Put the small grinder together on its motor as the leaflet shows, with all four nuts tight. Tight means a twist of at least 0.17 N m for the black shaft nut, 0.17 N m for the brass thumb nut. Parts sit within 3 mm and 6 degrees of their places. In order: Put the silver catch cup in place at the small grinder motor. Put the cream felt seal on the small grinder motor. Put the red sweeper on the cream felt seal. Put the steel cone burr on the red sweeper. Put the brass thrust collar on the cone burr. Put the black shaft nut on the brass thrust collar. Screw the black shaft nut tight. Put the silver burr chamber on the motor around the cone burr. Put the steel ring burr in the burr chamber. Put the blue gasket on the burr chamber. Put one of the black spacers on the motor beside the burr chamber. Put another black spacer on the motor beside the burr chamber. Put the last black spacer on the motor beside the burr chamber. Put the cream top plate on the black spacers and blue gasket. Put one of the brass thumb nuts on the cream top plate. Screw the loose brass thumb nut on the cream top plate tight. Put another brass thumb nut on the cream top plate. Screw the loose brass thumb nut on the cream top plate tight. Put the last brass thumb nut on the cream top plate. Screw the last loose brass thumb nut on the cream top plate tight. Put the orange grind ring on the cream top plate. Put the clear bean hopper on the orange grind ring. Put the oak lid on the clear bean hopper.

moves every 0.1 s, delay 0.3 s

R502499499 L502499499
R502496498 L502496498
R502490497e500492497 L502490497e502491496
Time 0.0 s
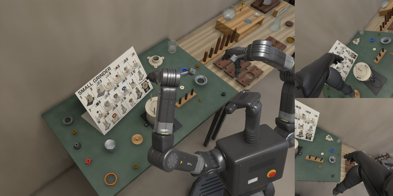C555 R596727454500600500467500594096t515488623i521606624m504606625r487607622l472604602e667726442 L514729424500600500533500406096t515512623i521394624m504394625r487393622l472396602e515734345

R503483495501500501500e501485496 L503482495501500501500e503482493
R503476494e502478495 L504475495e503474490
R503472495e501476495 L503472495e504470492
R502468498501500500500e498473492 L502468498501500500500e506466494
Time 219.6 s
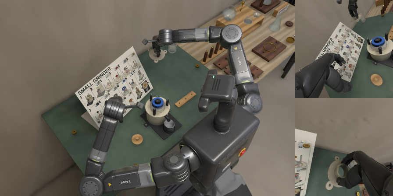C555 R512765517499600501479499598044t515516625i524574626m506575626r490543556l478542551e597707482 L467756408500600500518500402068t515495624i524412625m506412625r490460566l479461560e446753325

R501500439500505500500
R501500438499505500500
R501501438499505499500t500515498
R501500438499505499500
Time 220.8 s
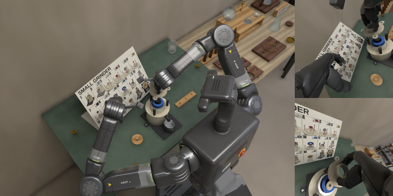C555 R512760446499600501499499600044t515516625i524574626m506575626r490543556l478542551e576690462 L467756407500600500518500402068t515495624i524412625m506412625r490460566l479461560e446753326

R501502500
hold
hold
hold
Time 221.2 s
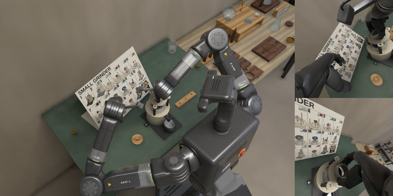C555 R512766439500600501501499600044t515516625i524574626m506575626r490543556l478542551e571691459 L467756408500600500518500402068t515495624i524412625m506412625r490460566l479461560e446753326

hold
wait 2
R502499501
hold
hold
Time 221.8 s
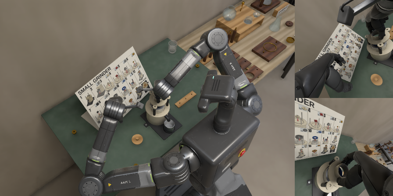C555 R512766439500600500501500600044t515516625i524574626m506575626r490543556l478542551e571692459 L467756408500600500518500402068t515495624i524412625m506412625r490460566l479461560e446753326

hold
R501500501
R500501501500501500500
R500504501
R501506500
R502507500
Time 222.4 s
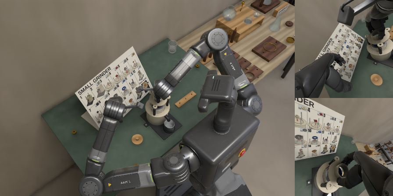C555 R512766440500600500501500600044t515516625i524574626m506575626r490543556l478542551e571692459 L467756408500600500518500402068t515495624i524412625m506412625r490460566l479461560e446753326

R502507500
R502507500
R501507500
R501505500
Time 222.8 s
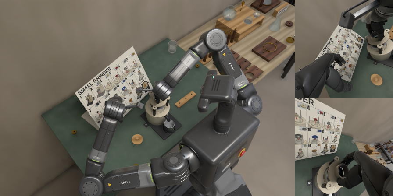C555 R512768440500600500502500600044t515516625i524574626m506575625r490543556l478542551e570693460 L467756408500600500518500402068t515495624i524412625m506412625r490460566l479461560e446753326

hold
R502500500
hold
hold
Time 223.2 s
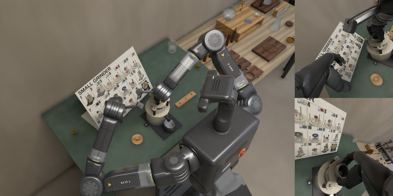C555 R512772440500600500502500600044t515516625i524574626m506575625r490543556l478542551e568694460 L467756408500600500518500402068t515495624i524412625m506412625r490460566l479461560e446753326

Rt500508499i500497500m500496499 L505506493500505500500t500495500i499507500m500506500
Rt499500500i499500500m500500501 L508515485500511500500t500489500i499512500m500511500
Rt500499500i500501500m500501500 L510523478500516501500t500488500i500513500m500512500
R502497500t500499500i500502500m500502500 L512527474500519501500t500489500i500505500m500506500
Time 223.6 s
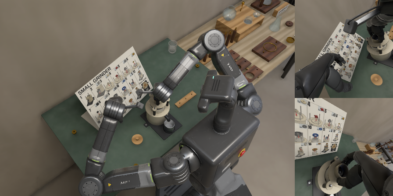C555 R512772440500600500502500600044t515515625i524574626m506575625r490543556l478542551e568694460 L467756407500600500518500402068t515495624i524412625m506412625r490460566l479461560e446753326

R503488501500499500500t500499500i500502500m500502500 L513529473500520500500t500497500i500504500m500505500
R505478503500498500500t500498500i500503500m500503500 L513528473500520500500t500498500
R514475512500495500500t500493500i500508500m500507500r500498504l500499503 L513528473500520500500t500498500
R525478523500491500500t500495500e541490519 L513528473500520500500t501485497i499507499m500507498r500500498l500499498
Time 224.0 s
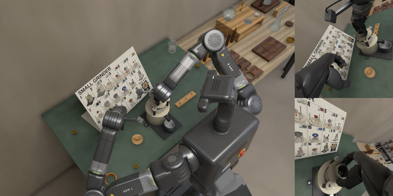C555 R512771440500600500502500600049t515513625i524576626m506577626r490543556l478542551e568694460 L470765399499600500496500400043t515482625i524424625m506424625r490460566l479461560e449755313

R535482533500487500500t500498500r500498507l501498506e556493526 L513528474500520499500t500497500i500501500m500501500r500500499l500499500
R540484537500485500500l500499504 L512528474500520500500t500502500i500499500r499500500
R542486539500484500500l500500503 L512529473500520500500m500497501r500500501l500500501
R541486539500484500500r500500502l500500502 L512529473500520500500
